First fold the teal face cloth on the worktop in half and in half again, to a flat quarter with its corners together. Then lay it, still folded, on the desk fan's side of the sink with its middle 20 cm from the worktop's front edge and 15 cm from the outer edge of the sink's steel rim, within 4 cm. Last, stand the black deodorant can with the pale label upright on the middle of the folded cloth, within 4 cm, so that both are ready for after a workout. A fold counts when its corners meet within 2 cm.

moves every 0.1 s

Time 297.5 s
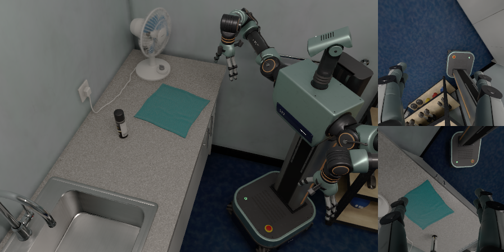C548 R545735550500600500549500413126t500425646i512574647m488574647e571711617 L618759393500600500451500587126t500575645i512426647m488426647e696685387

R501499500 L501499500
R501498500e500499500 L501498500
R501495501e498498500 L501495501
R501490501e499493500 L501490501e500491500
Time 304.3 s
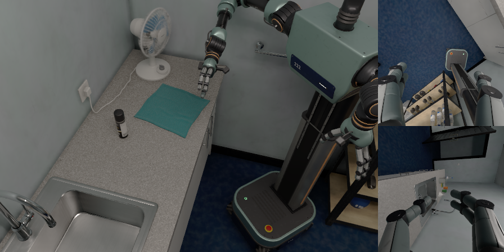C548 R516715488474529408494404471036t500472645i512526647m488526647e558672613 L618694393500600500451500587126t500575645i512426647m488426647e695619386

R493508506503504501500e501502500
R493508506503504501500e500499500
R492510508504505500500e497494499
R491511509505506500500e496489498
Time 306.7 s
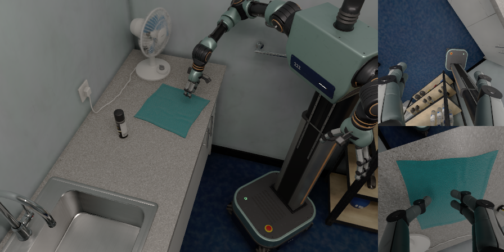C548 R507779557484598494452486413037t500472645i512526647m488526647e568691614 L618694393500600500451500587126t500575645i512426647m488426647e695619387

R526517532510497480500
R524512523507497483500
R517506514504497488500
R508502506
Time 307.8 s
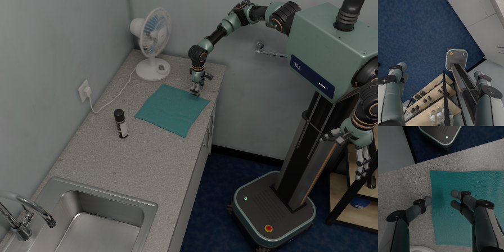C548 R517784566506600502455504411037t500472645i512526647m488526647e571698613 L618694393500600500451500587126t500575645i512426647m488426647e695619387

hold
hold
R508509497499500501500
R514520493498500503500
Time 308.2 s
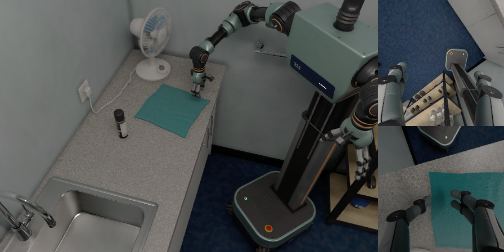C548 R518785566506600501455504411037t500472645i512526647m488526647e572699612 L618694393500600500451500587126t500575645i512426647m488426647e695619387

R517527491497500505500
R516527491497500505500
R513522494
R506514497500500502500
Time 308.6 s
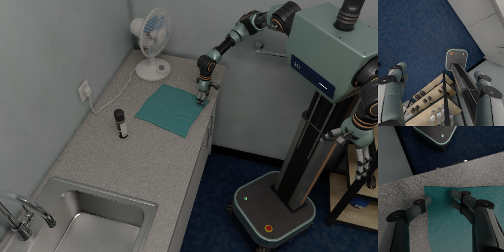C548 R524798562500600498455498411037t500472645i512526647m488526647e581710610 L618694393500600500451500587126t500575645i512426647m488426647e695619387

R502511499
R500509500
R500505500
R501503501
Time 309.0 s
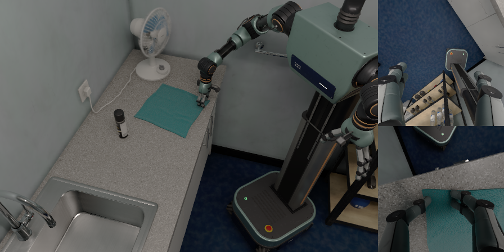C548 R524800561499600498455498411037t500472645i512526646m488526646e584714608 L618694393500600500451500587126t500575645i512426647m488426647e695619387

hold
R501503501499501500500
hold
hold
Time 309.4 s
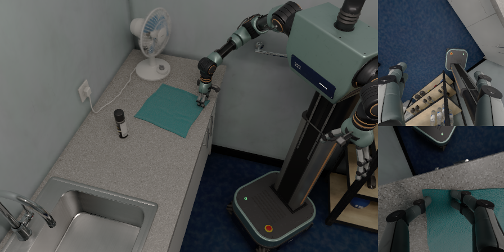C548 R524800562499600498454498411036t500473645i512526646m488526646e584714608 L618694393500600500451500587126t500575645i512426647m488426647e695619387

R500502499t500503500i500496500m500496500
R499502498t500504500i500495500m500495500
R499502497
R499502497t500504500i500495500m500495500
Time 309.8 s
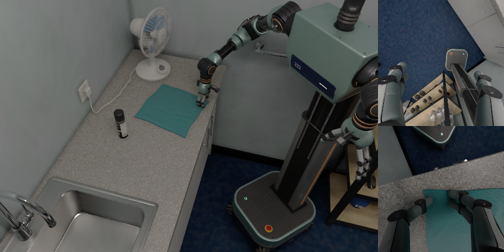C548 R524800560499600498454498411029t500475645i512522646m488522646e584715607 L618694393500600500451500587126t500575645i512426647m488426647e695619387

R499502497t500504500i500496500m500495500
R499502497i500496500m500496500
R499502498t500504500i500496500m500496500
R499502498t500503501i500496501m500496501
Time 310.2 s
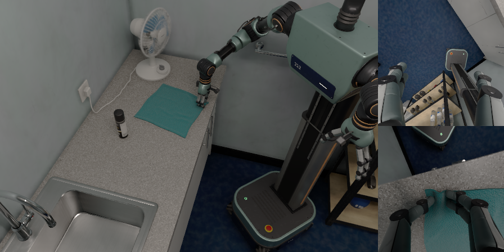C548 R523800559499600498454498411020t500479645i512516646m488517646e584717605 L618694393500600500451500587126t500575645i512426647m488426647e695619387

R499502497t500503501i500496501m500496501
R499502497t500503501i500496501m500496501
R499503497t500504500i500495500m500495500
R499503497t500505500i500495500m500495500
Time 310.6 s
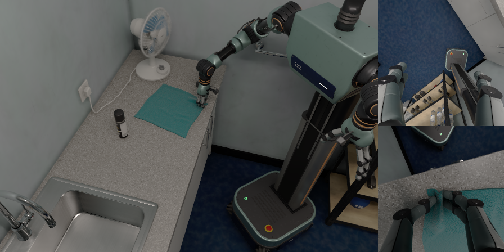C548 R522800558499600498454498411012t500482645i512511647m488511647e584718604 L618694393500600500451500587126t500575645i512426647m488426647e695619387

Rt500505500i500495500m500495500
R500501500i500496500m500495500
R500492498t500504500i500495500m500495500
R498480495t500505500i500495500m500495500
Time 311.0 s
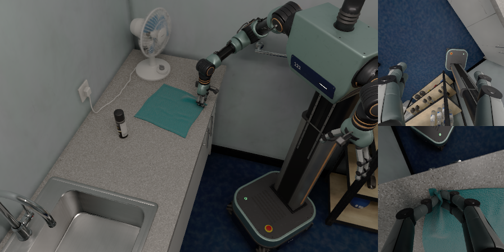C548 R522798557499600498454498411003t500486646i512506647m488506647e584718604 L618694393500600500451500587126t500575645i512426647m488426647e695619387

R494467488i500495500m500494500
R491460481t500504499i500494499
R489461473t500514494i500489495m500489495
R486467467501500499500t500526486i500480489m500480489
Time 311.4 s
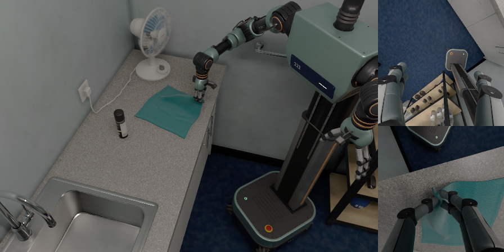C548 R517782547499600498454498411000t500487646i512504647m488504648e577716603 L618694393500600500451500587126t500575645i512426647m488426647e695619387

R483478462t500535478i500473483m500473483
R481488458i500474484m500474484
R482501459501500500500t500533479i500475485
R483510461
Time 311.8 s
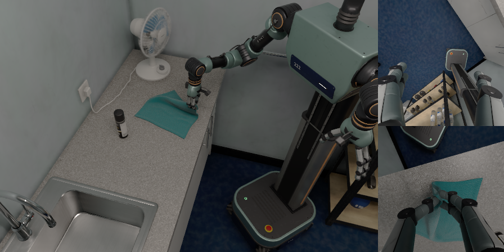C548 R509779529500600499454499411000t500488646i512503647m488503647e573734578 L618694393500600500451500587126t500575645i512426647m488426647e695619387

R488512470
R492510479
R496505491
hold
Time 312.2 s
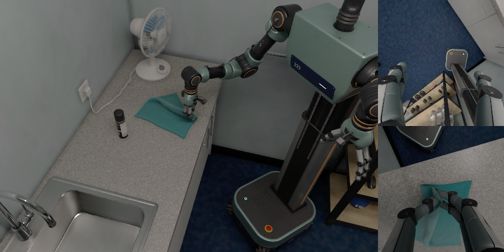C548 R505783521500600499454499411000t500488646i512503647m488503647e572739562 L618694392500600500451500587126t500575645i512426647m488426647e696620387

R501500501
hold
hold
hold
